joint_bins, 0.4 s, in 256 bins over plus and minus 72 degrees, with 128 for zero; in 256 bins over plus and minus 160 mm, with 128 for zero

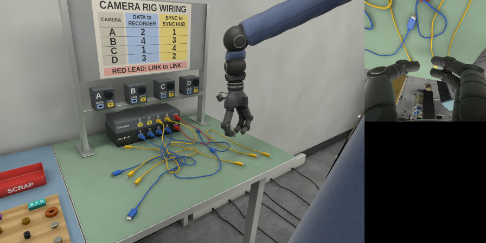R joints 111 43 -129 110 -68 13 -128, 674 -308 894, -15 -2 -99, 19 -98 0, 23, tips 0 -23 159, 15 22 160, -15 22 160. Torso joints 705. Base. Camera 63 336 1296, 78 -50 -38, -53 -85 2

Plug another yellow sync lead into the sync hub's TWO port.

129 134 122 138 128 114 92 38 128 128 128 128 128 128 128 128 128 127 128 128 128
